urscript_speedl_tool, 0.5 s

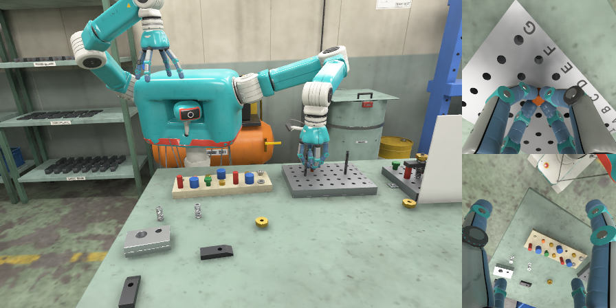R -224 73 875, 0 100 0, 98 0 -22, 126, tips 0 -73 123, 72 0 123, 0 72 123, -72 0 123. L 236 347 777, 0 100 0, -1 0 100, 9, tips 0 10 122, 11 0 122, 0 -12 123, -11 0 122. Base. Camera 395, -1 36 93, 100 4 0

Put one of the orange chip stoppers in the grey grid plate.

speedl(in_tool([0.000, 0.000, 0.000, 0.00, 0.00, 0.00]), a=5) # right
rq_move(0) # right
set_thumb([0.000, 0.000, 0.000]) # right
set_index([0.000, 0.000, 0.000]) # right
set_middle([0.000, 0.000, 0.000]) # right
set_ring([0.000, 0.000, 0.000]) # right
speedl(in_tool([-0.001, 0.000, 0.006, 0.00, 0.00, 0.02]), a=5) # left
rq_move(255) # left
set_thumb([0.000, 0.000, 0.000]) # left
set_index([0.000, 0.000, 0.000]) # left
set_middle([0.000, 0.000, 0.000]) # left
set_ring([0.000, 0.000, 0.000]) # left
set_base([0.000, 0.000, 0.000])
